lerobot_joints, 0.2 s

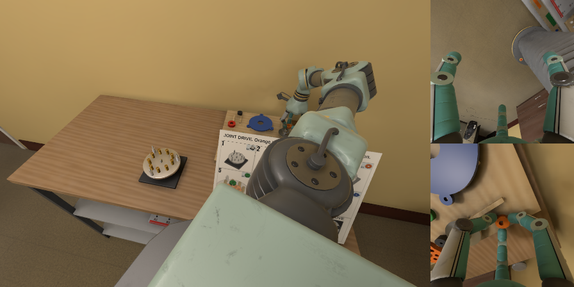R joints 97 100 -135 47 -83 73 -127, 107 -810 37, 1 0 -100, -68 -73 -1, 24, tips 0 -19 147, 17 10 147, -18 11 147. L joints 112 60 -75 122 -119 146 -79, 346 292 384, 0 0 -100, 0 -100 0, 142, tips 0 82 147, 71 -41 147, -71 -41 147. Torso joints 444. Base. Head -58 48. Camera 65 -67 628, 35 -57 -74, -85 -53 0
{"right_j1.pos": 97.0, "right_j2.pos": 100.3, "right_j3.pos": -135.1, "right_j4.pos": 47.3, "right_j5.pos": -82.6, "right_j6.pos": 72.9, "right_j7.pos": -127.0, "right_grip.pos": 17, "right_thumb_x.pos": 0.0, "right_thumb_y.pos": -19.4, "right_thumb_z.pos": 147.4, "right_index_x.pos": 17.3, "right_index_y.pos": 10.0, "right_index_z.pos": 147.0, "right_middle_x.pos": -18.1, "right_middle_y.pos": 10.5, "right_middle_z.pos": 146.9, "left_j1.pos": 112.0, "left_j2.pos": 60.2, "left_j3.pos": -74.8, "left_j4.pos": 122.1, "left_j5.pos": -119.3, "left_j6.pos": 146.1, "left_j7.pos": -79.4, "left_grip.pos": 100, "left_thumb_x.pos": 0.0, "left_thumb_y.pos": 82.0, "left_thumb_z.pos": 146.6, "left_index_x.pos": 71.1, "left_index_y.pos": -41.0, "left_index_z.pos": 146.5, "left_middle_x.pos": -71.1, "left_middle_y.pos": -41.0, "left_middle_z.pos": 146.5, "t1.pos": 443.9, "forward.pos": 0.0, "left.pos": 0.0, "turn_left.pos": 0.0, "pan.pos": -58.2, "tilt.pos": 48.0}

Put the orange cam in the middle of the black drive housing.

{"right_j1.pos": 96.1, "right_j2.pos": 100.7, "right_j3.pos": -133.5, "right_j4.pos": 47.9, "right_j5.pos": -83.8, "right_j6.pos": 73.2, "right_j7.pos": -126.5, "right_grip.pos": 5, "right_thumb_x.pos": 0.0, "right_thumb_y.pos": -13.2, "right_thumb_z.pos": 144.5, "right_index_x.pos": 10.2, "right_index_y.pos": 5.5, "right_index_z.pos": 143.0, "right_middle_x.pos": -11.1, "right_middle_y.pos": 6.5, "right_middle_z.pos": 143.0, "left_j1.pos": 112.0, "left_j2.pos": 60.1, "left_j3.pos": -74.8, "left_j4.pos": 122.1, "left_j5.pos": -119.3, "left_j6.pos": 146.1, "left_j7.pos": -79.4, "left_grip.pos": 100, "left_thumb_x.pos": 0.0, "left_thumb_y.pos": 82.0, "left_thumb_z.pos": 146.6, "left_index_x.pos": 71.1, "left_index_y.pos": -41.0, "left_index_z.pos": 146.5, "left_middle_x.pos": -71.1, "left_middle_y.pos": -41.0, "left_middle_z.pos": 146.5, "t1.pos": 443.8, "forward.pos": 0.0, "left.pos": 0.0, "turn_left.pos": 0.0, "pan.pos": -58.1, "tilt.pos": 48.0}
